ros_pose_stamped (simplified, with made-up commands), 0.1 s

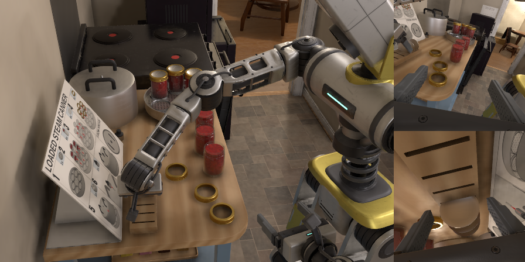R 541 -204 55, -16 -55 -82, 96 -27 0, 83. L 292 104 178, 0 -99 -17, -100 0 0, 94. Base. Camera 721 654 891, -30 -75 -59, -93 37 1
right_pose: {position: {x: 0.5406, y: -0.2035, z: 0.0546}, orientation: {x: 0.761, y: 0.574, z: -0.240, w: 0.181}}
right_gripper: {position: 0.0829}
left_pose: {position: {x: 0.2917, y: 0.1036, z: 0.1781}, orientation: {x: 0.541, y: -0.542, z: 0.454, w: 0.456}}
left_gripper: {position: 0.0942}
base: {forward: 0.0000, left: 0.0000, turn_left: 0.000}

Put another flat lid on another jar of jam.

right_pose: {position: {x: 0.5375, y: -0.2092, z: 0.0456}, orientation: {x: 0.761, y: 0.575, z: -0.240, w: 0.180}}
left_pose: {position: {x: 0.2917, y: 0.1035, z: 0.1783}, orientation: {x: 0.541, y: -0.542, z: 0.454, w: 0.456}}
